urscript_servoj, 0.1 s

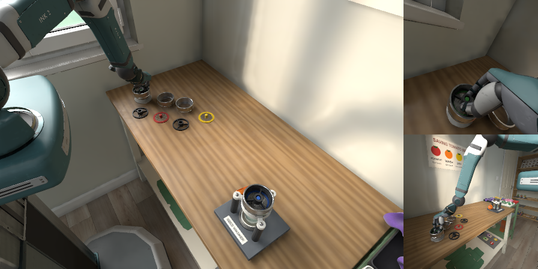R joints -53 72 89 -22 30, 407 515 57, -16 28 -95, 87 50 0, 9, tips 16 30 124, 16 63 125, 7 45 63. Torso joints 823. Camera 259 -436 718, 30 62 -72, 90 -43 0
servoj([-0.9299, 1.2645, 1.5510, -0.3887, 0.5206])
rq_move(232)
set_thumb([0.016, 0.030, 0.124])
set_index([0.016, 0.063, 0.125])
set_middle([0.007, 0.045, 0.063])
set_torso([0.823])

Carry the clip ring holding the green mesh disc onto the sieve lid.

servoj([-0.9304, 1.2767, 1.5414, -0.3926, 0.5211])
rq_move(255)
set_thumb([0.017, 0.039, 0.122])
set_index([0.017, 0.054, 0.123])
set_middle([0.007, 0.046, 0.063])
